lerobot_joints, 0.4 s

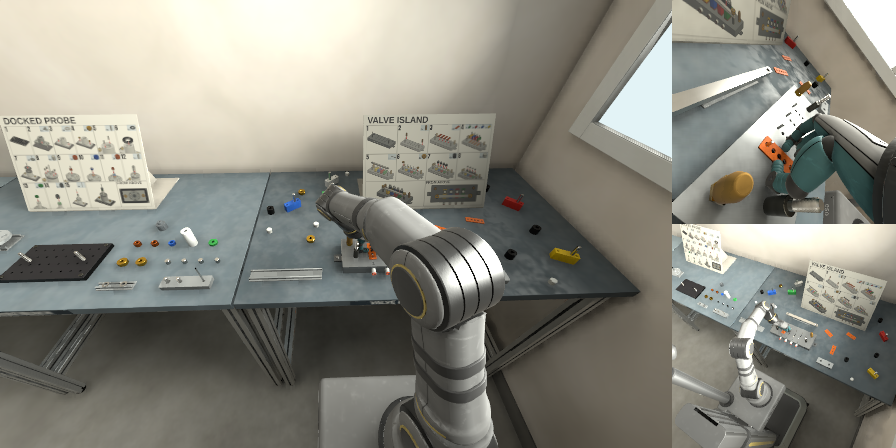R joints -21 18 0 101 -35 78 123, 448 44 27, 0 1 -100, 1 -100 -1, 8, tips 15 24 91, 15 52 91, 5 38 54. Torso joints 425. Base. Camera 22 156 551, 72 -2 -69, -3 -100 0
{"j1.pos": -21.4, "j2.pos": 17.8, "j3.pos": 0.2, "j4.pos": 100.8, "j5.pos": -34.7, "j6.pos": 78.5, "j7.pos": 123.2, "grip.pos": 10, "thumb_x.pos": 14.7, "thumb_y.pos": 24.0, "thumb_z.pos": 91.0, "index_x.pos": 14.8, "index_y.pos": 52.1, "index_z.pos": 91.5, "middle_x.pos": 5.2, "middle_y.pos": 37.8, "middle_z.pos": 54.3, "t1.pos": 425.0, "forward.pos": 0.0, "left.pos": 0.0, "turn_left.pos": 0.0}

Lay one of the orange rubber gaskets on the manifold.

{"j1.pos": -21.5, "j2.pos": 17.8, "j3.pos": 0.2, "j4.pos": 100.9, "j5.pos": -34.9, "j6.pos": 78.4, "j7.pos": 123.5, "grip.pos": 13, "thumb_x.pos": 14.7, "thumb_y.pos": 21.9, "thumb_z.pos": 91.0, "index_x.pos": 14.8, "index_y.pos": 54.1, "index_z.pos": 91.6, "middle_x.pos": 5.2, "middle_y.pos": 37.3, "middle_z.pos": 54.9, "t1.pos": 425.0, "forward.pos": 0.0, "left.pos": 0.0, "turn_left.pos": 0.0}
